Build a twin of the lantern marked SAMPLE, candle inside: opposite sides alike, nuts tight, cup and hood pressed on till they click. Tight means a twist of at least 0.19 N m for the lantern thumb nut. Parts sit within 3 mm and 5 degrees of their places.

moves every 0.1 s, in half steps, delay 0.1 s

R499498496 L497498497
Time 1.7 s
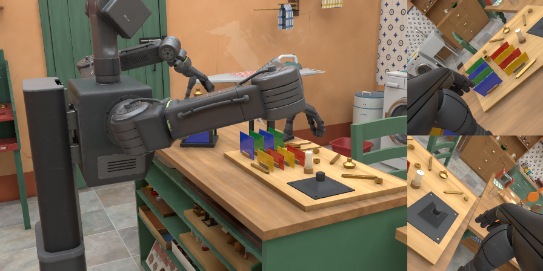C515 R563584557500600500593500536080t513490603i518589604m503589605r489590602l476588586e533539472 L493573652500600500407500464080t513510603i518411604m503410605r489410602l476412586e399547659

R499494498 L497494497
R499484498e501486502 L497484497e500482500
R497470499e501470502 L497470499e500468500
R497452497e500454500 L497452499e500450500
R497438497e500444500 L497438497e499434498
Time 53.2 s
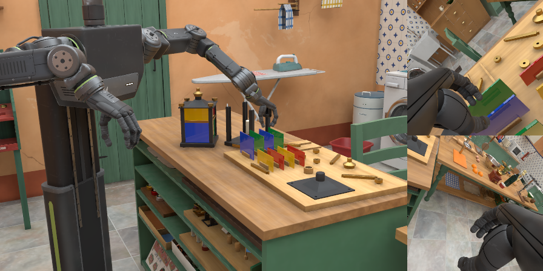C515 R451566489500600500598500482040t513513604i518566605m503566606r490566602l477568592e353529495 L557607679500600500406500466024t513479605i520443605m505442605r491467556l482468550e487526717

L491554497t500495500i500504500m500504500
L494554496t500497500i500501500m500501500
L496540499t500494498i500503499m500502499r500499499l500499499
Lt500499500i500500501m500499500r500499500
Lt500496499i500502500m500502500r500500499
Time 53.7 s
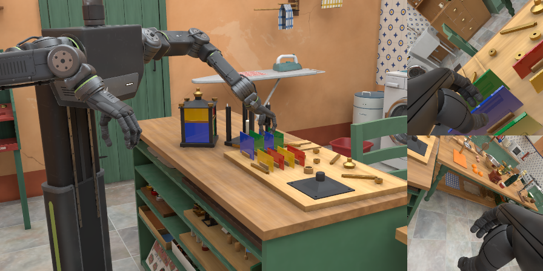C515 R451566489500600500598500482040t513513604i518566605m503566606r490566602l477568592e353529495 L556616679499600500407500464016t513474604i520446605m505445605r491466555l482467550e489530715

Lt500501501i500501500m500501501r500500501
Lt500497501i500506500m500504501l501500501
Lm500504500
Lt500496500i500505500m500505500
Lt500494500i500506500m500506500
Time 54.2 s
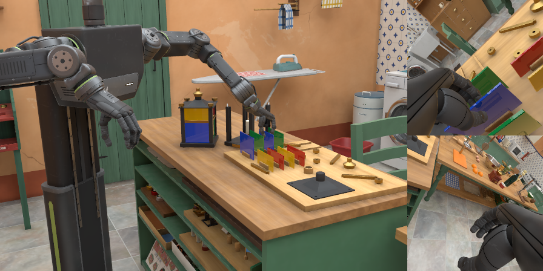C515 R451566489500600500598500482040t513513604i518566605m503566606r490566602l477568592e353529495 L556617679500600500407500464008t513471605i520451606m505449605r491466556l482467550e490531715

Li500506500m500505500
Lt500495500i500506500m500506500
Lt500497499i499503499m500501499
Lt500492497i499505498m500502498r500500499l500500499
Lt501486495i498505498m500503498r500500497l500500498
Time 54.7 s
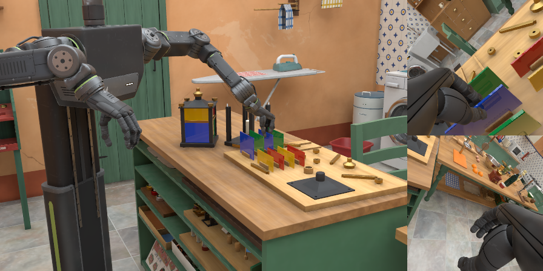C515 R451566489500600500598500482040t513513604i518566605m503566606r490566602l477568592e353529495 L556617679500600500407500464001t513469606i520456606m505455605r491466556l482467550e490531715

Lt502483494i499505498m499505498
Lt502484494m499504498l500500498
Lt502485494r500500498l501500498
Lr500500498
Li498505498r500500498l500500498
hold
Lt501485495r500500498l500500498
L498492501
L499482503
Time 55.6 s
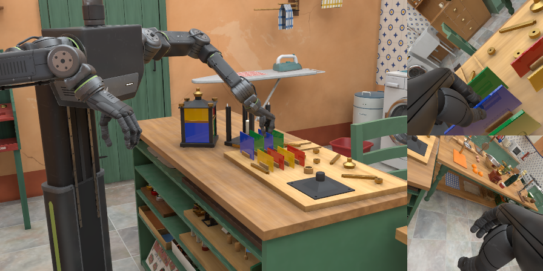C515 R451566489500600500598500482040t513513604i518566605m503566606r490566602l477568592e353529495 L556617679500600500407500464000t512468605i519457606m505456604r492466550l482467545e490530715

L499464503r500499498l500499498
L498444501
L497442499
hold
Li500503498r500499499l500499499
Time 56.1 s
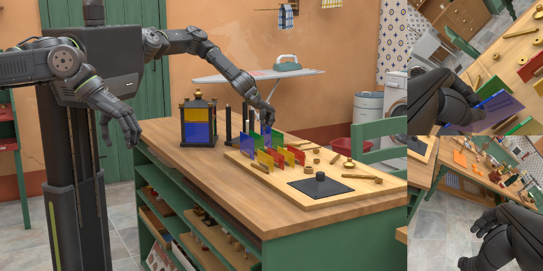C515 R451566489500600500598500482040t513513604i518566605m503566606r490566602l477568592e353529495 L556609679500600500407500464000t511468605i519457606m505455605r492465548l482466543e488527717

hold
hold
L498496501
L498492501
L498470501
